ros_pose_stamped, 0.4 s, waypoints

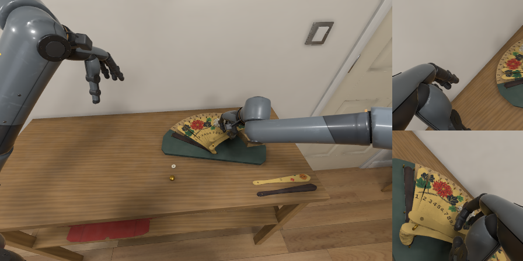R 632 -44 90, 0 0 -100, 88 48 0, 2, tips 17 33 107, 25 58 109, 6 45 64, -14 42 57. L 516 319 346, 0 0 -100, -100 0 0, 96, tips 17 13 122, 29 -106 123, 6 -107 125, -18 -107 121. Base. Head 8 45. Camera 131 12 601, 70 10 -71, 14 -99 0
right_pose: {position: {x: 0.6315, y: -0.0440, z: 0.0902}, orientation: {x: -0.511, y: -0.860, z: 0.000, w: 0.000}}
right_gripper: {position: 0.0021}
right_thumb: {thumb_x: 0.0172, thumb_y: 0.0329, thumb_z: 0.1075}
right_index: {index_x: 0.0250, index_y: 0.0585, index_z: 0.1090}
right_middle: {middle_x: 0.0056, middle_y: 0.0447, middle_z: 0.0636}
right_ring: {ring_x: -0.0135, ring_y: 0.0424, ring_z: 0.0568}
left_pose: {position: {x: 0.5157, y: 0.3193, z: 0.3457}, orientation: {x: 0.707, y: -0.707, z: 0.000, w: 0.000}}
left_gripper: {position: 0.0960}
left_thumb: {thumb_x: 0.0168, thumb_y: 0.0126, thumb_z: 0.1220}
left_index: {index_x: 0.0291, index_y: -0.1060, index_z: 0.1235}
left_middle: {middle_x: 0.0056, middle_y: -0.1069, middle_z: 0.1246}
left_ring: {ring_x: -0.0180, ring_y: -0.1070, ring_z: 0.1210}
base: {forward: 0.0000, left: 0.0000, turn_left: 0.000}
head: {pan: 0.145, tilt: 0.791}

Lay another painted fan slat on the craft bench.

right_pose: {position: {x: 0.5775, y: -0.1489, z: 0.0965}, orientation: {x: -0.677, y: -0.736, z: 0.001, w: 0.001}}
right_gripper: {position: 0.0010}
right_thumb: {thumb_x: 0.0194, thumb_y: 0.0399, thumb_z: 0.1048}
right_index: {index_x: 0.0247, index_y: 0.0526, index_z: 0.1072}
right_middle: {middle_x: 0.0056, middle_y: 0.0447, middle_z: 0.0635}
right_ring: {ring_x: -0.0135, ring_y: 0.0432, ring_z: 0.0561}
left_pose: {position: {x: 0.5156, y: 0.3190, z: 0.3453}, orientation: {x: 0.707, y: -0.707, z: 0.000, w: 0.000}}
